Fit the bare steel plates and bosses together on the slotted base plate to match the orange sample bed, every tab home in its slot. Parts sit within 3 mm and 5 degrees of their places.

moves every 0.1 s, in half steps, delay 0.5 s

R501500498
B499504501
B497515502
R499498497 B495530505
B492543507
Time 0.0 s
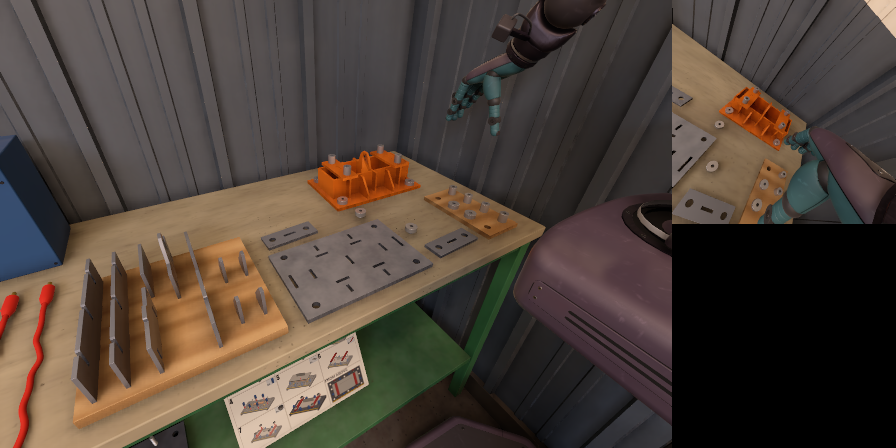C535 R570548411500600500456500590096t515488623i521606624m504606625r487607622l472604602e586436323

B490553509
B489558509
B489558509
B490553509
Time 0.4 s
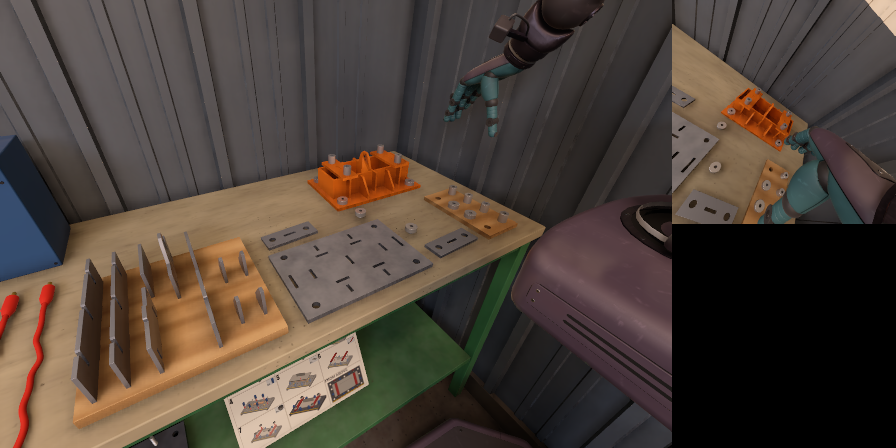C535 R567548409500600500456500590096t515488623i521606624m504606625r487607622l472604602e584436322

B491545508
B493534506
B496520503
hold
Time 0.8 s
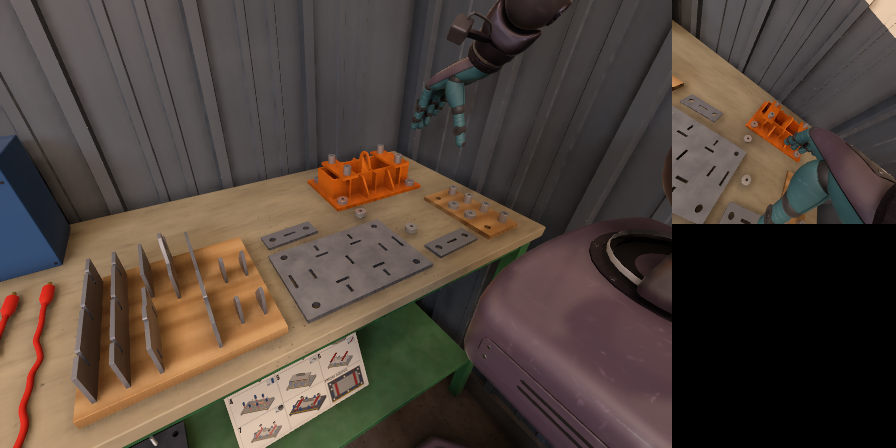C535 R544548393500600500453500588096t515488623i521606624m504606625r487607622l472604602e566436308

hold
hold
hold
hold
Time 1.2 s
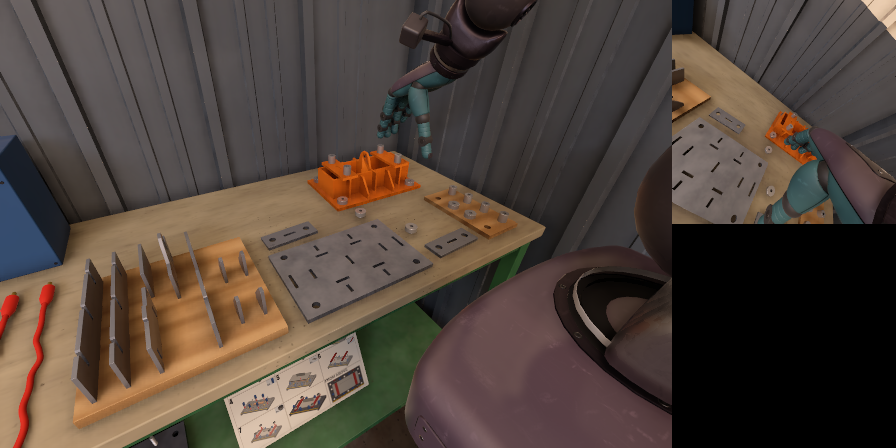C535 R527548381500600500451500587096t515488623i521606624m504606625r487607622l472604602e550436295

hold
hold
hold
R503502499
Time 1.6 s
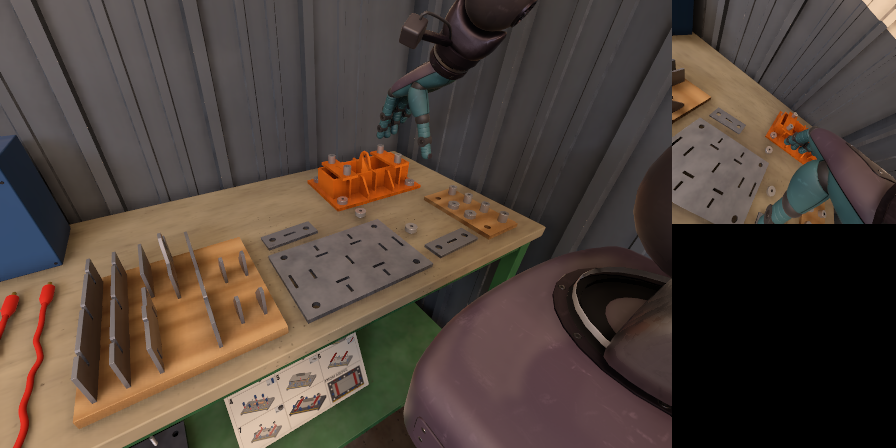C535 R528548381500600500452500587096t515488623i521606624m504606625r487607622l472604602e548436294

R501514498e500514500
R501530498e500532500
R501544498e501546498
R503544499e501546498
R503532499e501534498
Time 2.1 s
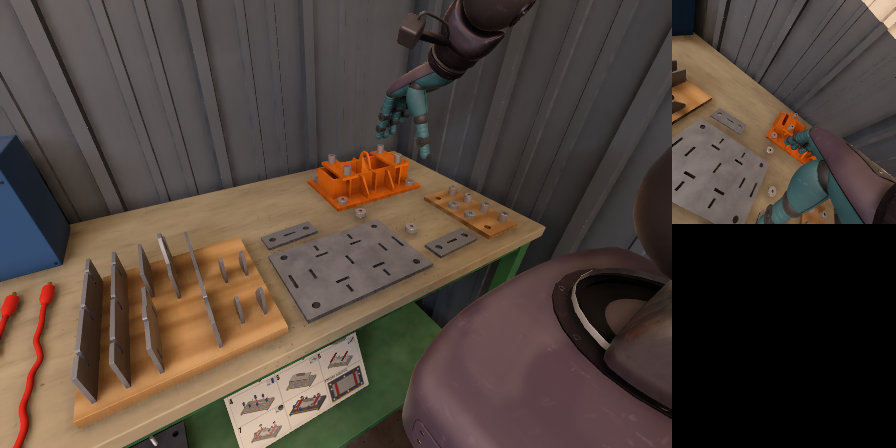C535 R527548381500600500451500587096t515488623i521606624m504606625r487607622l472604602e548436294

hold
hold
hold
hold
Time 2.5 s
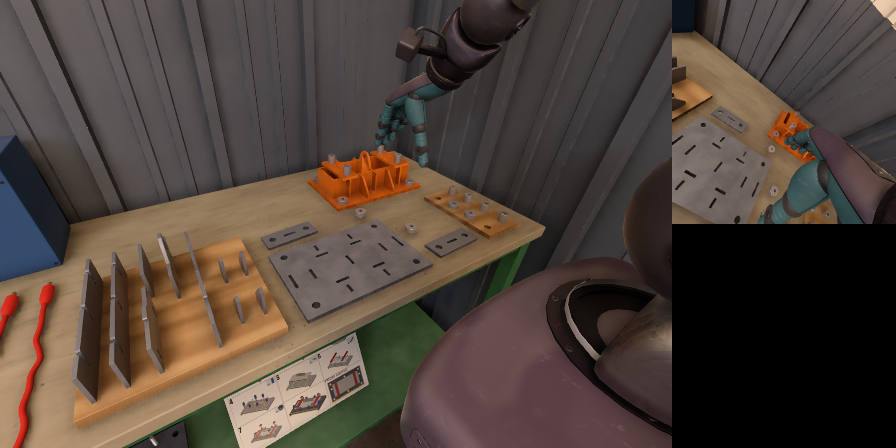C535 R527552381500600500451500587096t515488623i521606624m504606625r487607622l472604602e548441294

Rr500499500
Ri501500500m501500500r500482501l500495503
Ri502500500r501452490l503467506
Ri502500500m502500500r502438461l507440489
Rr502458450l507444460
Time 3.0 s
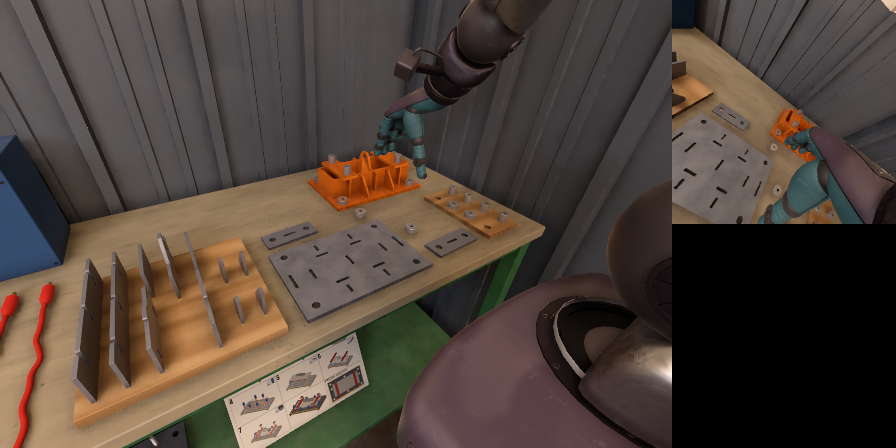C535 R527557381500600500451500587096t515488623i521606624m504606625r487607622l472604602e548445294

Rr501484463l502473455
Rr501498482l501495473
Rl500502490
R503500499t500504501i500494501m500495500r500500495l501500496
R513508510500496500500t500512501i500485501m500488500
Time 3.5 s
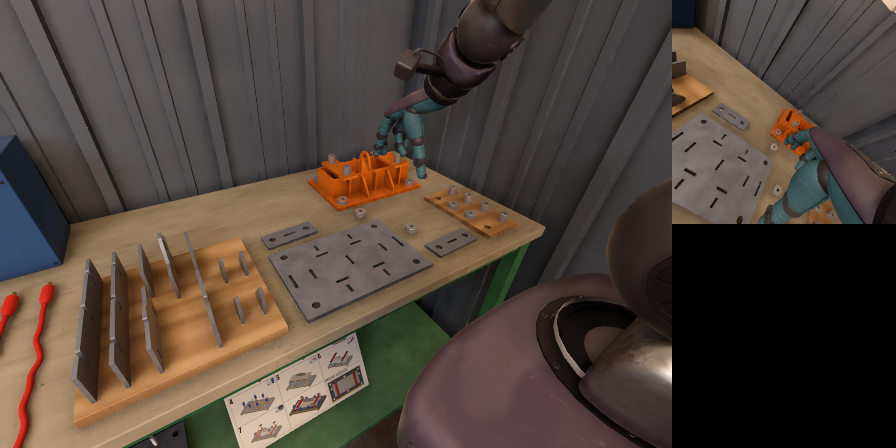C535 R527557381500600500451500587096t515488623i523605624m505606625r488555608l476567607e548445294

R525518521500490500500t500512501i501486501m500488500
R543534541500482500500t500513500i501489500m500488500l500500499
R562546557500476500500t500512500i500489500m500488500
R576558569500470500500t500513500i500489500m500488500
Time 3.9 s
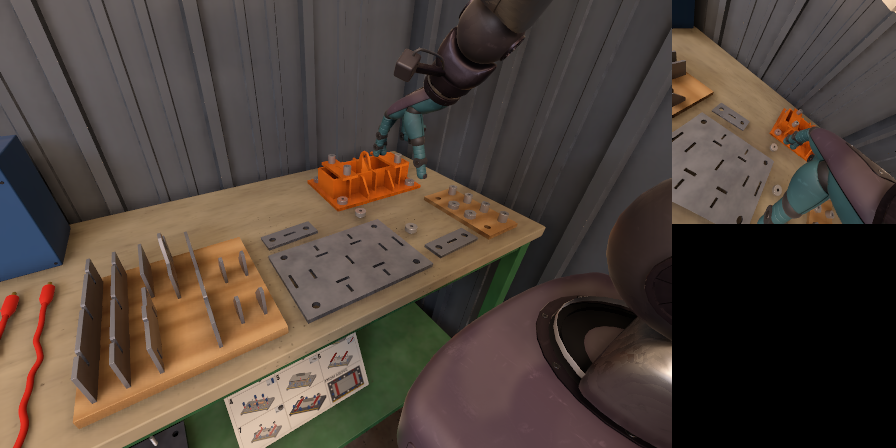C535 R527557381500600500451500587096t515488623i523606624m506606625r490540569l478539563e548445294

R582562575502468501500t500513500i500489500m500488500
R585566577502466501500t500510500i500495500m500490500
R585566577502466501500t500503500i500495500m500495500
R585566577500466500500t500502500m500497500
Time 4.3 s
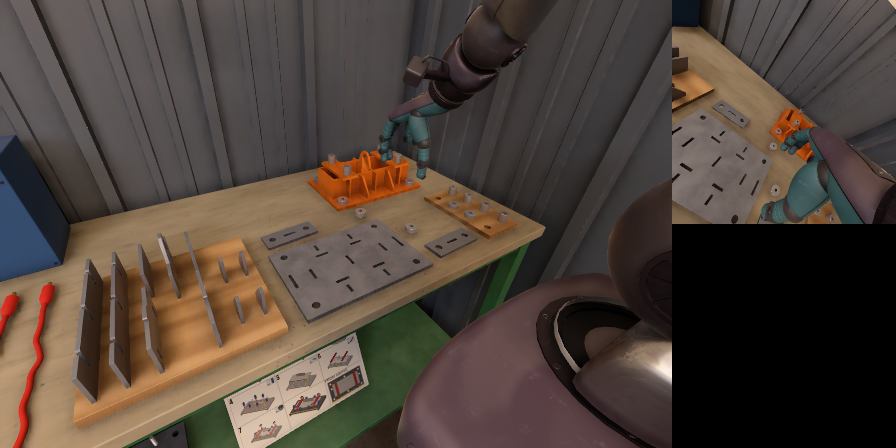C535 R531559384500600500447500585074t515501624i524589626m506592625r490540566l479539560e547446300

R585566577500466500500t500502499i500497499m500498499
R585566577500466500500t501514497i499492498m500492498r500501498l500500498
R583566576500466500500t500503500i500498500m500498500r500501500l501500500
R583566576502466501500t499498501i500502501m500502501l500500501e564606585
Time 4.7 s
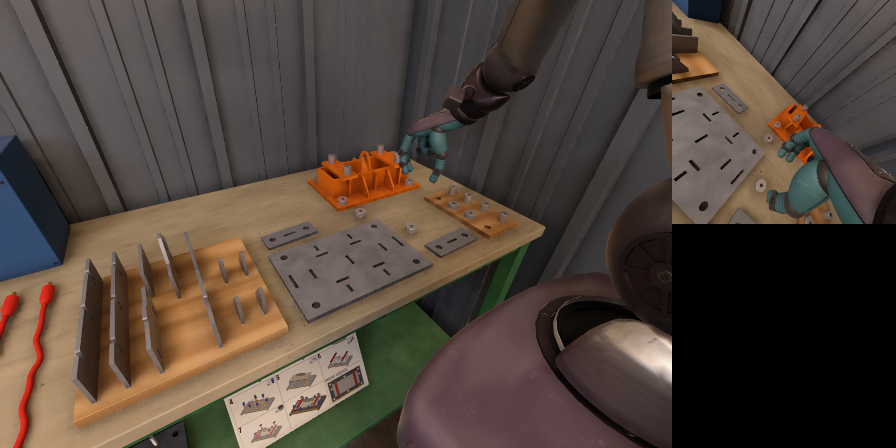C535 R544570397501600500432500573045t515517624i524577626m506577625r490540566l479539560e547454323

R582564575502466501500r500500501l500500501e569614577
R577560570502468501500e569618565
R571554564500472500500i500501500
R555542548501478498500t500499500
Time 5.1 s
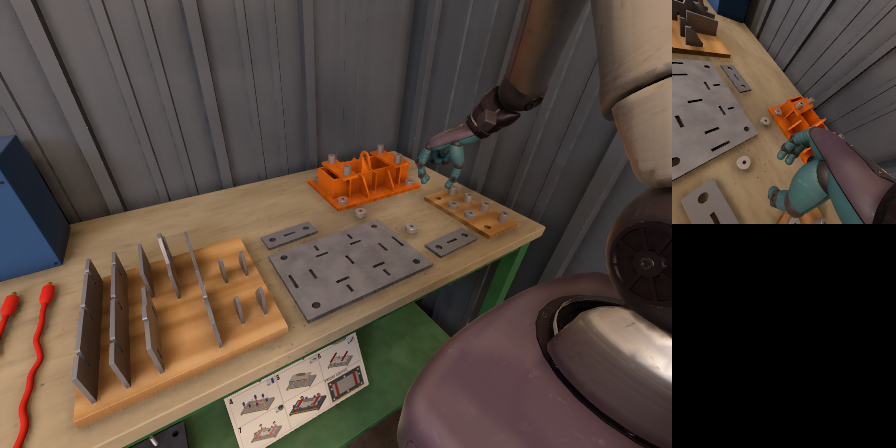C535 R559582412500600500418501557034t516522623i524571625m506572624r490540565l478539559e554469344

R538530534501484498500
R521516516
R508506507
R502500501502500501500
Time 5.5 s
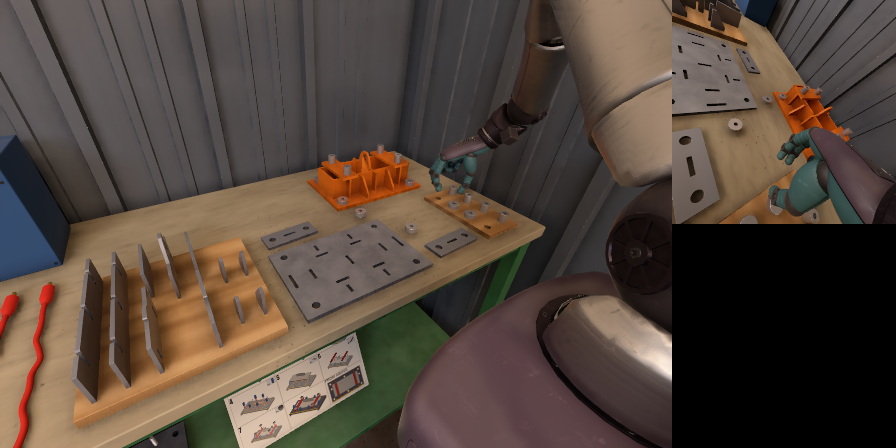C535 R574594425500600499408500538038t515521624i524573626m506574625r490540566l478539560e565489358

hold
hold
hold
hold
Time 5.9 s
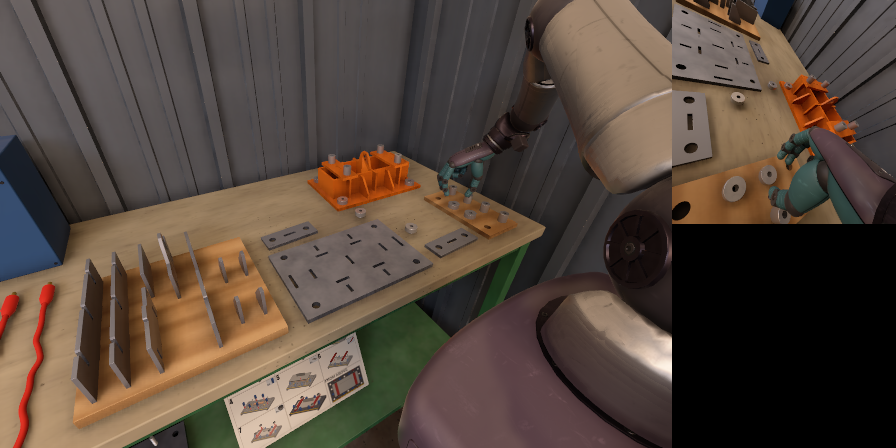C535 R582601433501600499404501527039t515520624i524574626m506574625r490540566l478539560e572504363

R499496497
R499494497
hold
hold
hold
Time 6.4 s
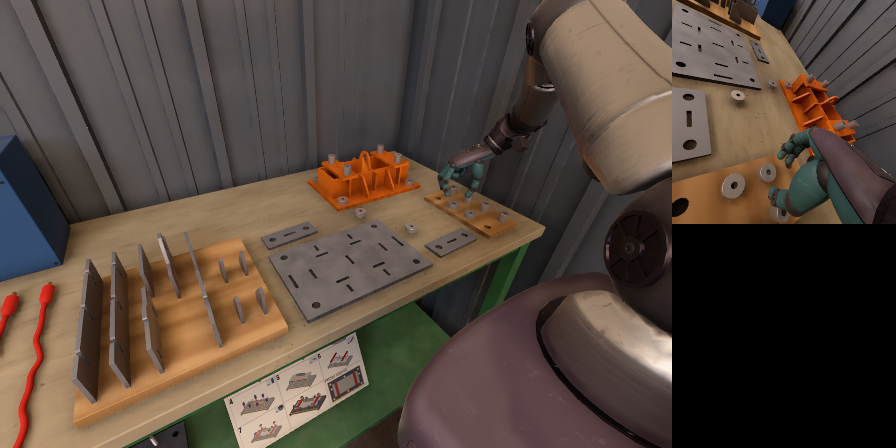C535 R582601433500600500404500527039t515520624i524574626m506574625r490540566l478539560e573504363

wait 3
R495516493
R491532488t500505500i500494500m500495500
R489542487
R493540492t500505500i500494500m500495500
R499526495t500504500i500494500m500495500
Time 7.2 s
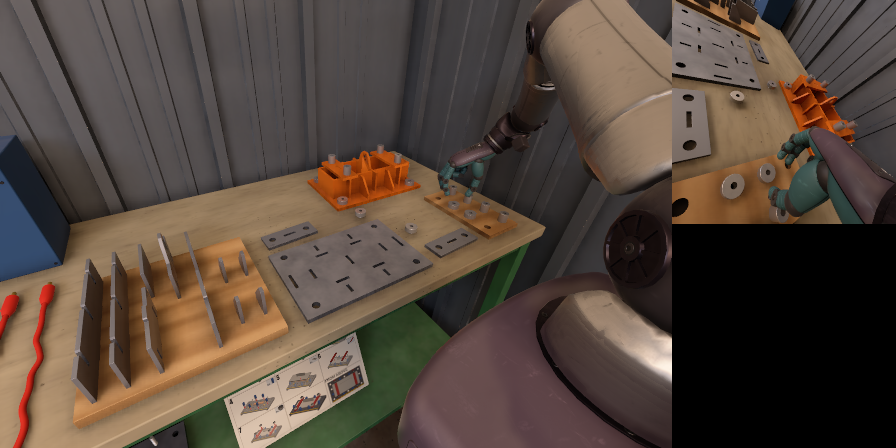C535 R582600433500600500404500527039t515520624i524574626m506574625r490540566l478539560e573504363

R499512497t500504500i500494500m500495500
Rt500499500i500499500m500495500
Rt500501500i500497500m500499500
Rt501507499i499495499m500498499r500500499l501500499
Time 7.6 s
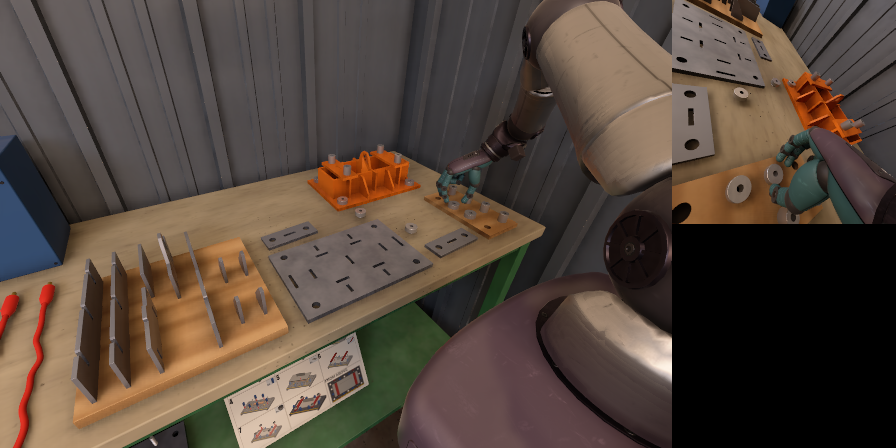C535 R581606432500600500404500527030t515524624i524568626m506570625r490540566l478539560e572505364

Rt501513497i499493498m500496498r500500497l501500497
Rt502517495i499492497m500494497
R500498496t501515496r500500497l501500497
R500486496t501515496i499490497m500493497r500500497
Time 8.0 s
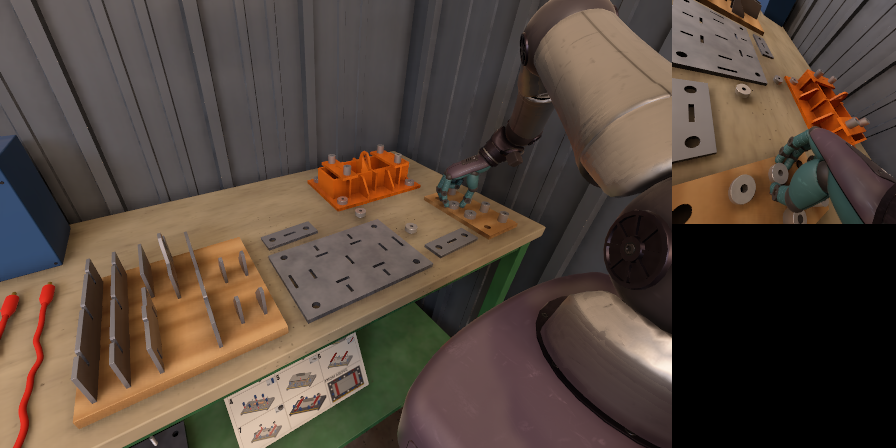C535 R581608432500600500404500527025t515525625i524565626m506565626r490540566l478539560e572507364

R499472495m500493498l501500498
R491460488t502515496r500500497l500500498
R483458474503500499500
R469464454504500498500r500501497l500500498
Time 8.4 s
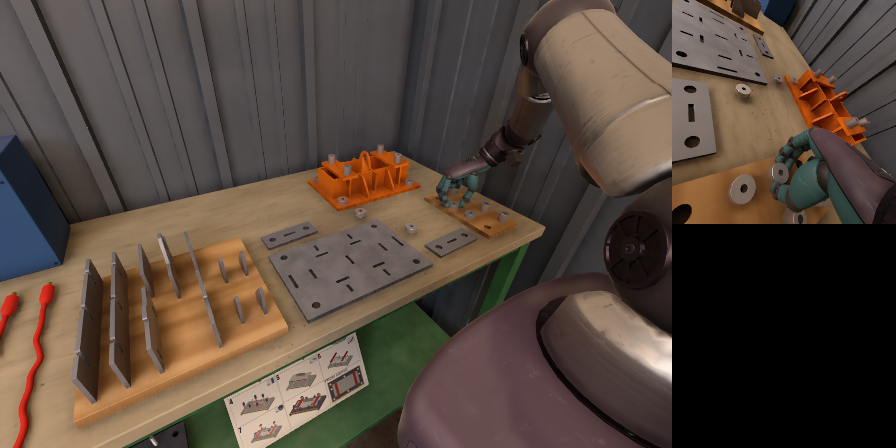C535 R581608432500600500404500527022t515527624i524564626m506565625r490540563l479539557e572508365

R456470436506500497500e471418470
R444480417508500498500
R434488402508498498500t503515496r500501498l500501499
R428494393511498497500
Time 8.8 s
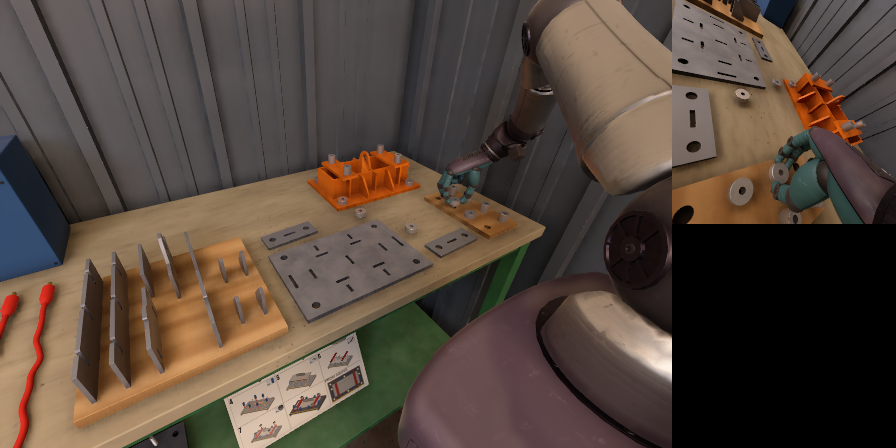C535 R580604431500600500404500527021t514527624i525564625m506565625r490540560l479539554e572504364

R427500391511500497500
R427502391511500497500r499501499l500501499
R428504389509500496500e486440453
R427506391509500496500
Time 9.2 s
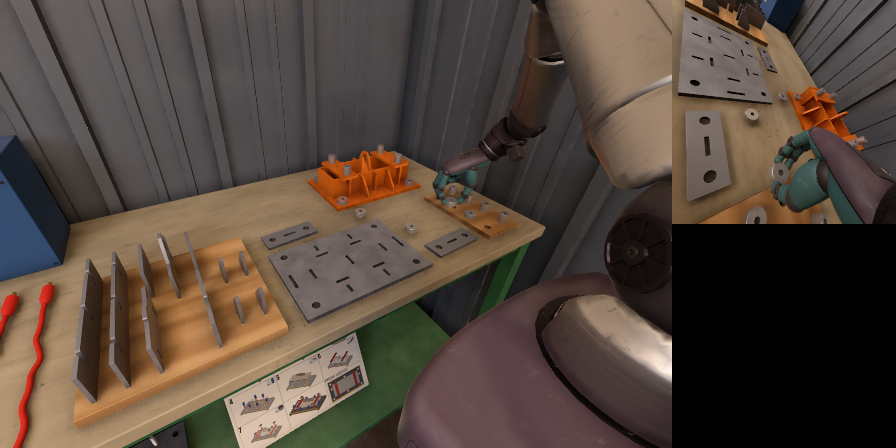C535 R572600419501600504404500527021t514527624i525564625m506564625r490541558l479539553e567490359

R429508392508500498500
R434508399508500498500
R441508410508498498500
R457510431
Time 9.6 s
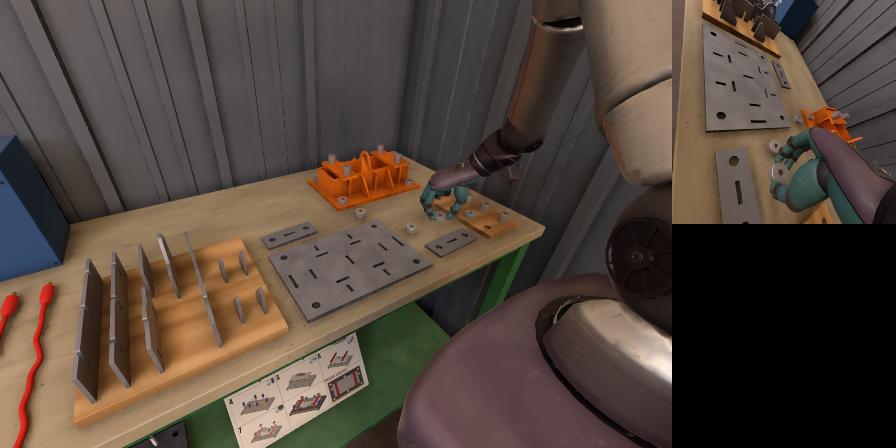C535 R559600401503599512404500527021t515527624i525564625m506564625r490542556l478541551e561476350

R470510452504500500500
R484508475
R494504487
hold
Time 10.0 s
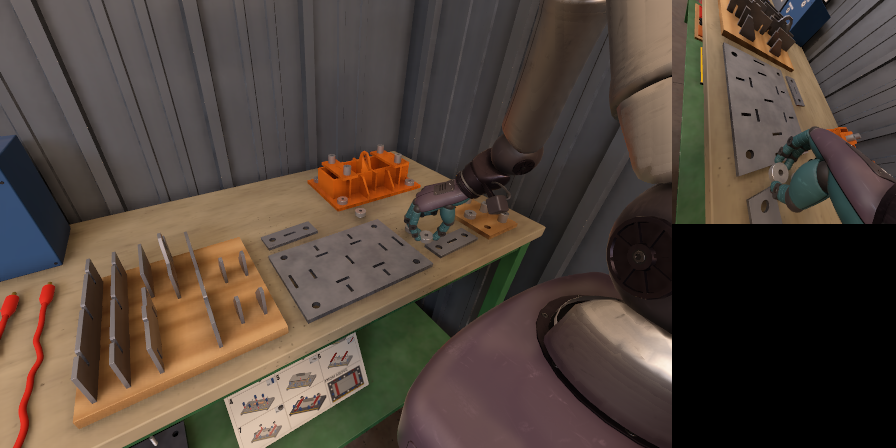C535 R547601383505598517404500527021t515527624i525564625m506564625r490542556l478541551e560468342

hold
hold
hold
hold
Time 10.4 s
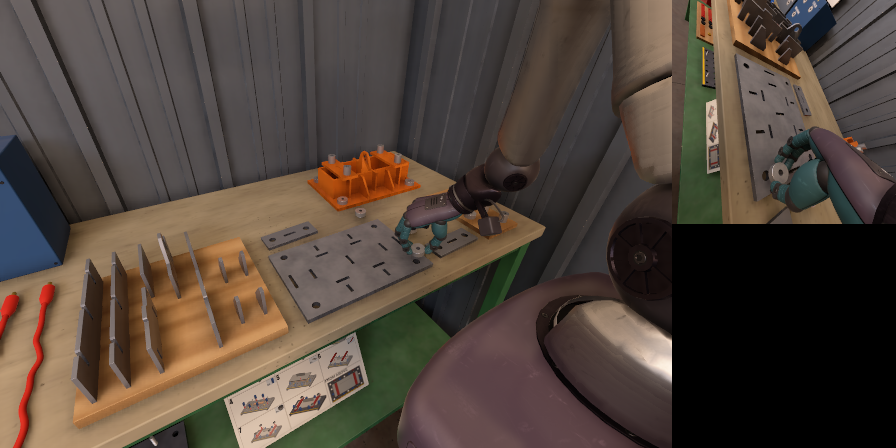C535 R542603375506598520404500527021t515527624i525564625m506564625r490542556l478541551e559467341

R503500499
hold
hold
hold
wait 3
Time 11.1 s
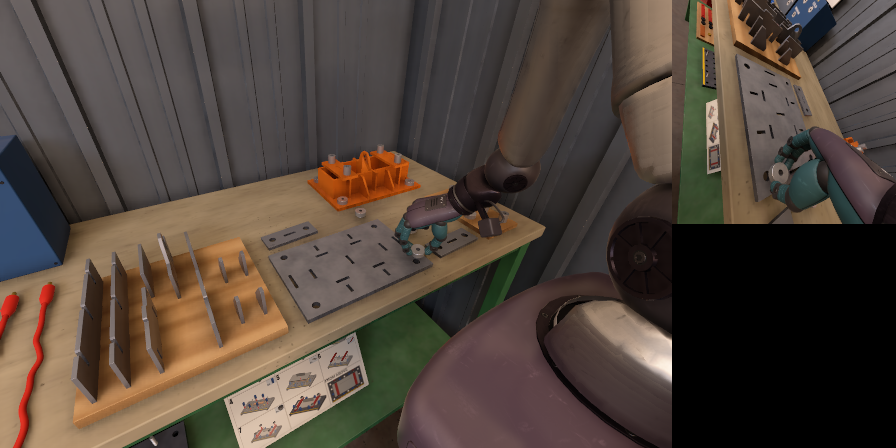C535 R542603375506598520404500527021t515527624i525564625m506564625r490542556l478541551e559467341

R501500498
R503506499
R503510499
R503512499
R501510498500498500500
R501510498
R501510498t503515496i497491498r500501500l500501500
R501510498
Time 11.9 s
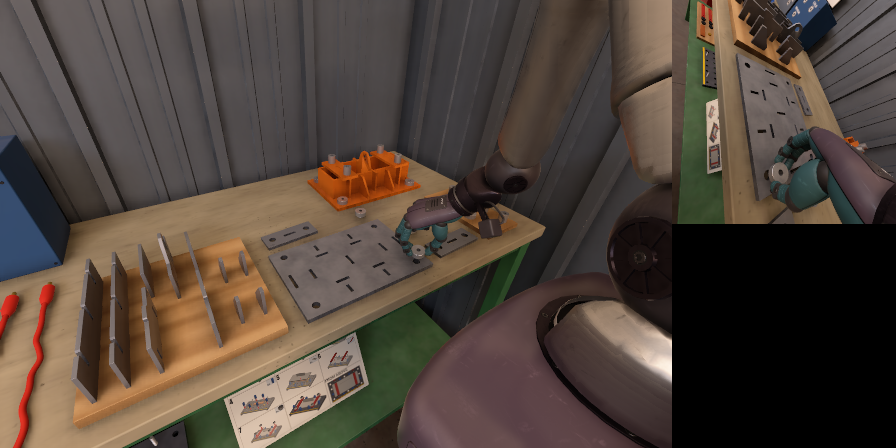C535 R542604375506598520404500527021t515527624i525564625m506564625r490542556l478541551e559467342

R499508497
R500504496
R500502493
R500502493
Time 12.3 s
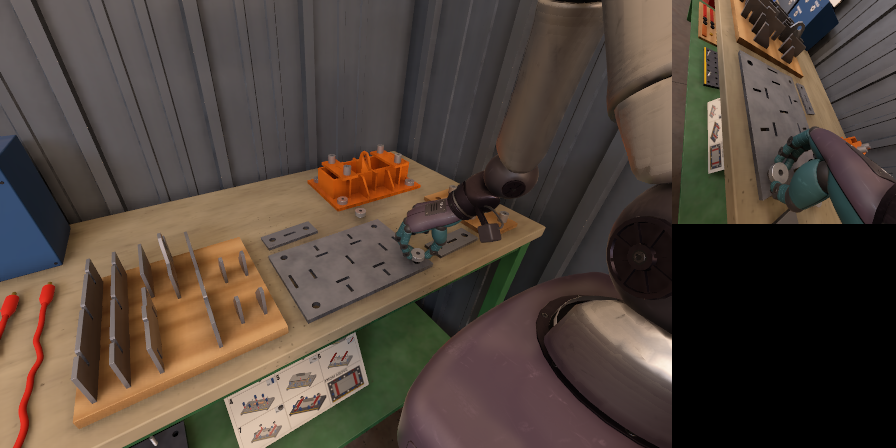C535 R542606375506598519404500527021t515527624i525564625m506564625r490542556l478541551e559469343

R500502493
R500502493497500501500
R501500494492500502500
R501500498485500503500
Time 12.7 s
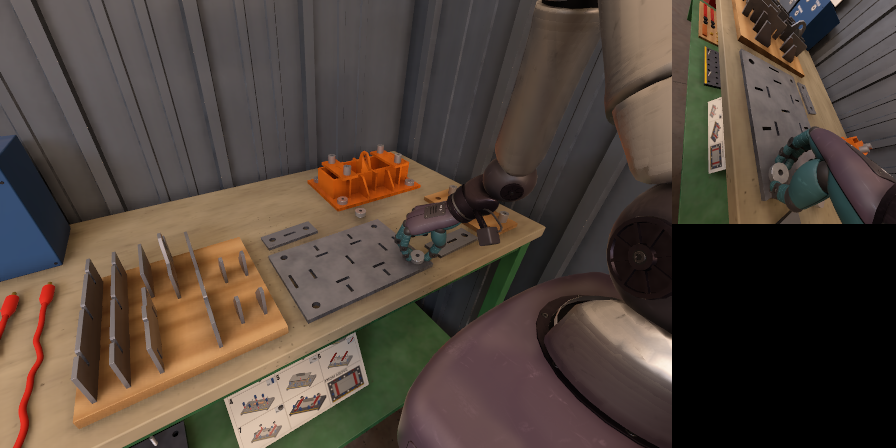C535 R542607375505598520404500526022t516527624i524564626m506564625r490543556l478542551e559470345

R503502502481500505500
R503502506478500506500
R503504506478500506500
R503506506481500505500
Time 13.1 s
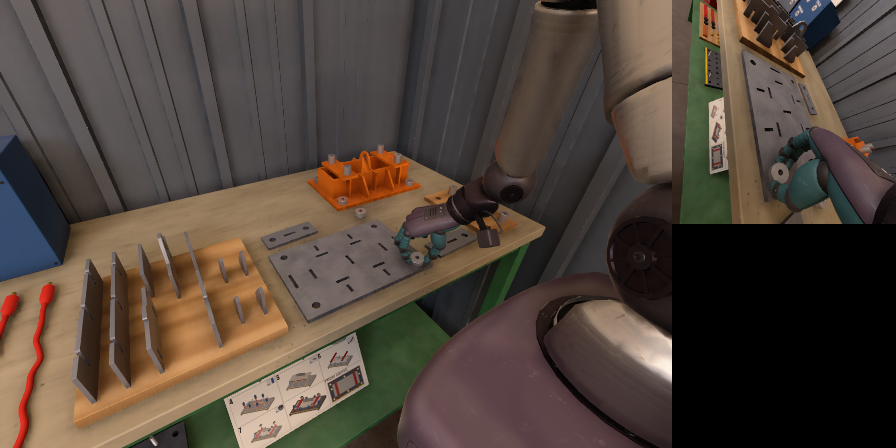C535 R542608374505598519404500526022t516527624i524564626m506564625r490543556l478542551e559471345

R504506505486500504500t501515496
hold
R502504501
hold
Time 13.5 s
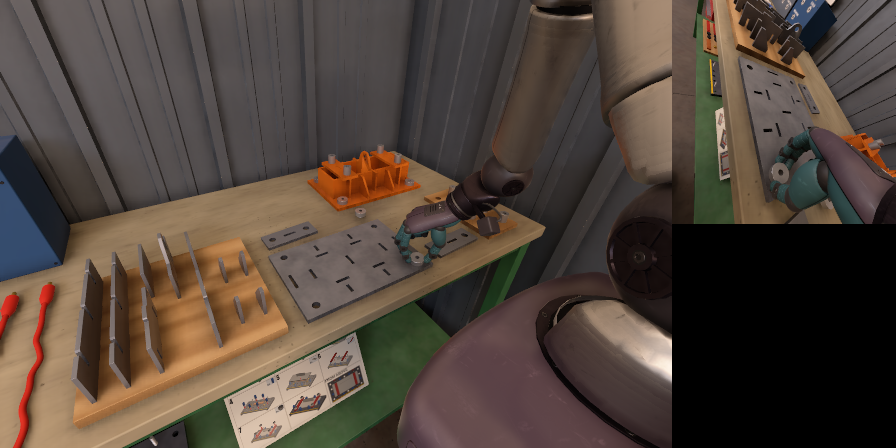C535 R542608375502600507404500526022t516527624i524564626m506564625r490543556l478542551e559472346

hold
R501498498500500500500
hold
hold
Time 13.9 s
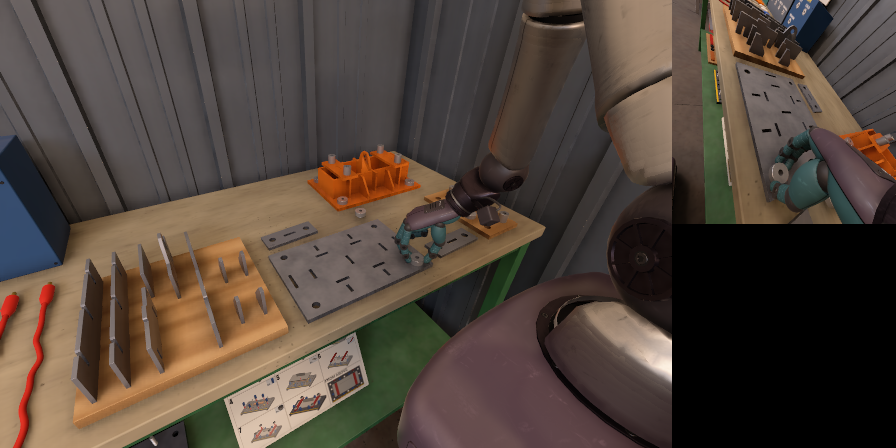C535 R542609375500600499404500526022t516527624i524564626m506564625r490543556l478542551e558474348

hold
R501502498t500509498i499494498m500496499
R502504501501502498500t500502500i500499500m500499500
R502502501t500498500i500502500m500502500
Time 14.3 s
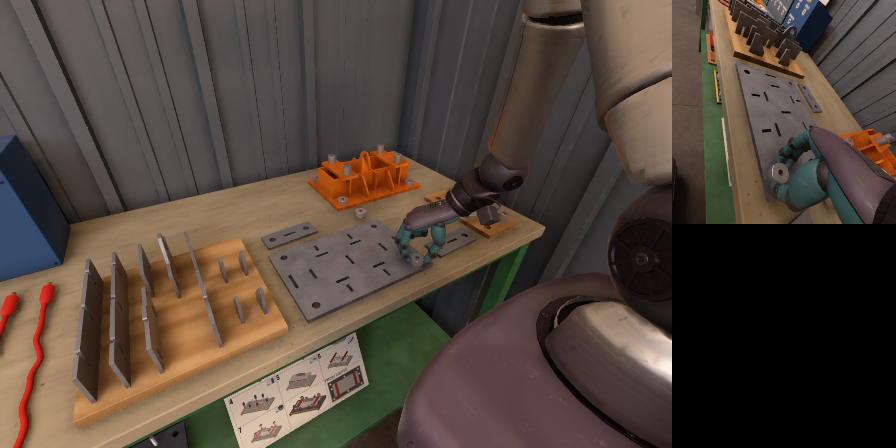C535 R542609375500600499404500526022t516527624i524564626m506564625r490543556l478542551e558474348

R502498501t500497500i500504500m500504500
R502486501500500500500t500494500i500510500m500507500r500499501l500499501
R502472501t500499500i500504500m500502500r500499502
R509460505t500496500i500506500m500505500r500497503l501498505
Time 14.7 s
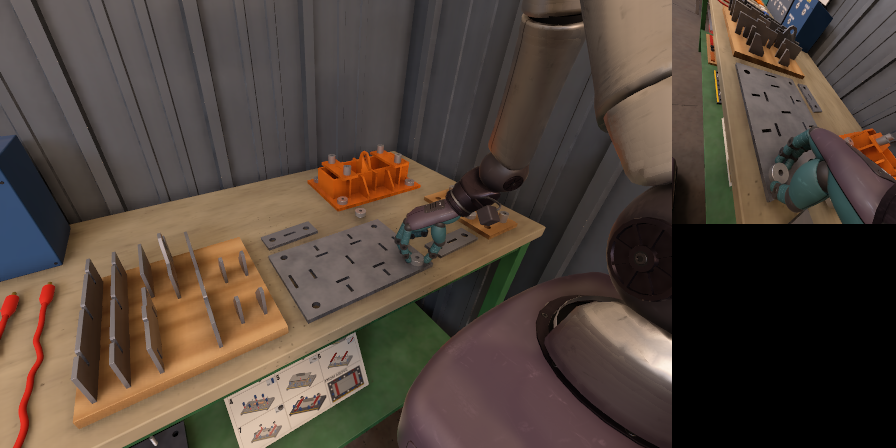C535 R542609375500600499404500527022t515527624i524564626m506564625r490543556l478542551e558474348

R518460513t500498500r500499506l501499503
R534466529r500499504l501500503
R547474543i500500499r500500503l500500503
R563480559r500500502l500500502
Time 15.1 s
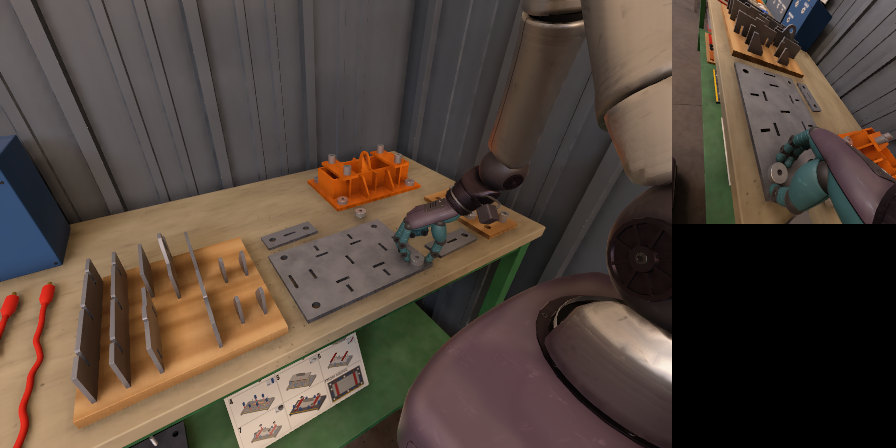C535 R543608376500600499404500527033t515522625i524571626m506570625r490542557l477541552e558473348

R573486570r500500502l500500502
R583494576r500500502
R587498581r500500502
R589502582r500500502l501500501
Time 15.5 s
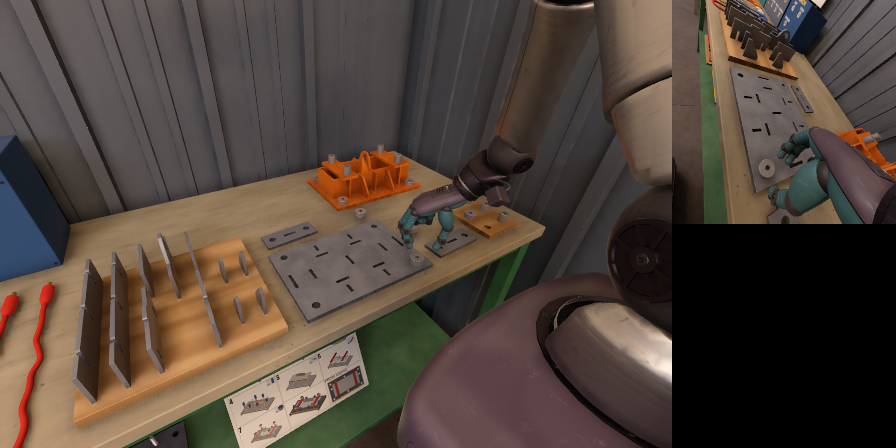C535 R546601379500600499404500527039t515520625i524574626m506573625r490540562l478540556e557469344

R588502583e542554536
R586504582l501499501
R586504580503500499500
R578504573
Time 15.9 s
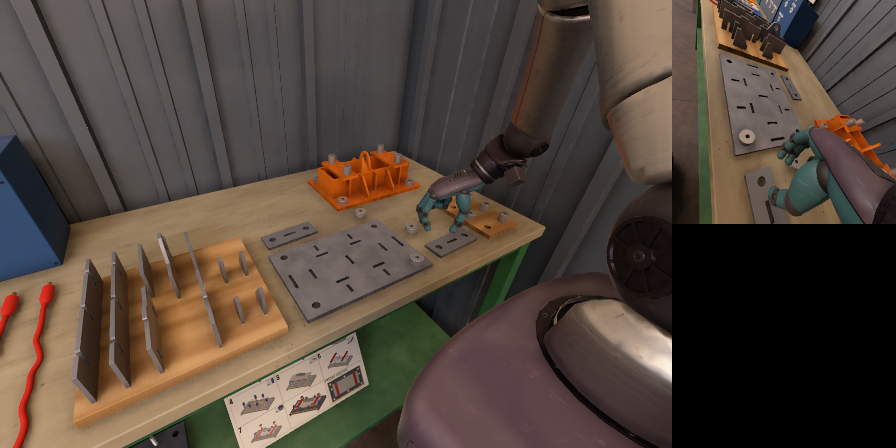C535 R559599392500600499404500527038t515520625i524574625m506574625r490540564l478540558e560473347

R570502563
R553502549
R537502533
R518500517
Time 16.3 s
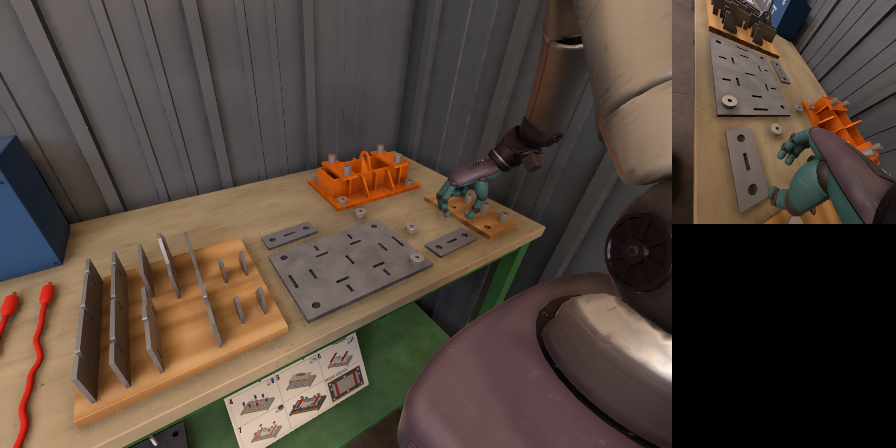C535 R575600407500600499404500527038t515520625i524574625m506574625r490540566l479540559e567483354

hold
hold
hold
hold
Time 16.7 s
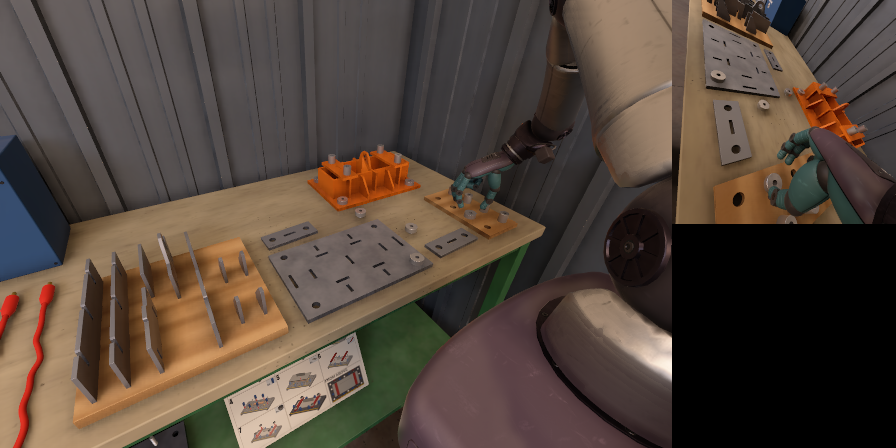C535 R587600418500600499404500527038t515520625i524574625m506574625r490540566l479539559e573493359

hold
hold
R498498496
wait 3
R499516497
R499532497t500506500i500496501m500495500
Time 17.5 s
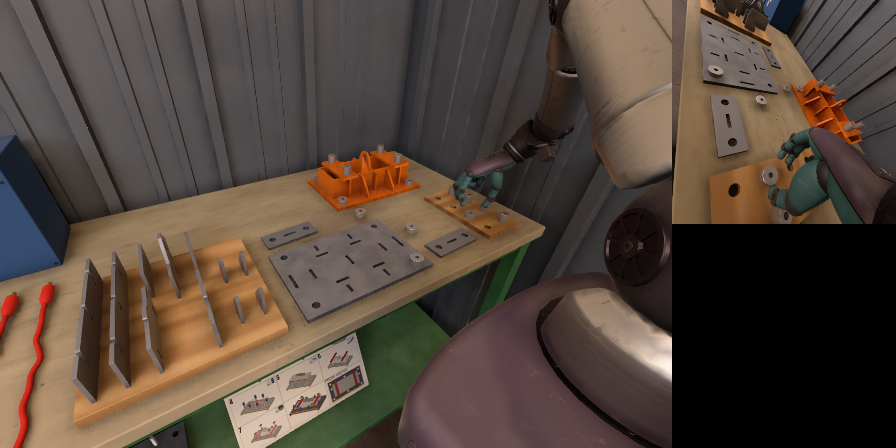C535 R588601420500600500404500527038t515520625i524574625m506574625r490540566l479539559e575496360

R499542497
R499538497t500505500i500495500m500495500
R499526497t500505500i500493500m500495500
Rt500505500i500493500m500495500
Rt500500499i500494500m500495500
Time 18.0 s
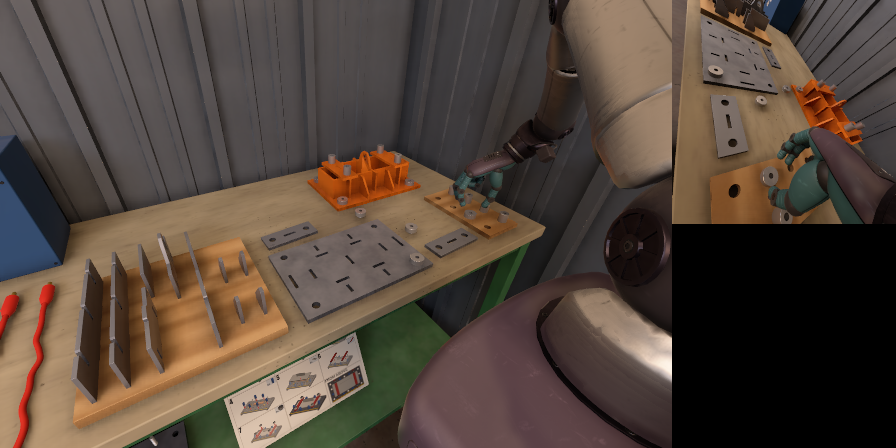C535 R588601420500600500404500527038t515520625i524574625m506574625r490540566l479539559e575496360

Rt500504499i499497499m500498499
Rt500510497i499496498m500497498r500500498l500500498
Rt501517496i499494498m500495498r500500497
Ri499493498m500494498r500500497l501500497
